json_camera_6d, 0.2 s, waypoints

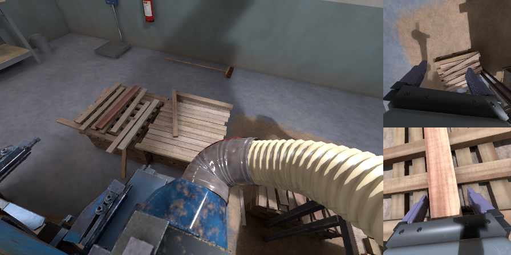R 794 494 411, 55 67 51, -32 73 -61, 94. L 1488 17 733, -5 68 73, -70 50 -51, 94. Base. Camera 1531, 5 -64 -77
{"right": {"position": [0.794, 0.494, 0.411], "rotation": [0.775, -0.170, -0.609, -0.319, 0.726, -0.610], "gripper": 0.094}, "left": {"position": [1.488, 0.017, 0.733], "rotation": [0.716, 0.534, -0.450, -0.697, 0.505, -0.509], "gripper": 0.094}, "base": [0.000, 0.000, 0.000]}

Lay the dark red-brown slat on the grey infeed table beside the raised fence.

{"right": {"position": [0.800, 0.463, 0.384], "rotation": [0.781, -0.157, -0.604, -0.335, 0.710, -0.619], "gripper": 0.094}, "left": {"position": [1.488, 0.017, 0.731], "rotation": [0.715, 0.535, -0.450, -0.697, 0.504, -0.510], "gripper": 0.094}, "base": [0.000, 0.000, 0.000]}
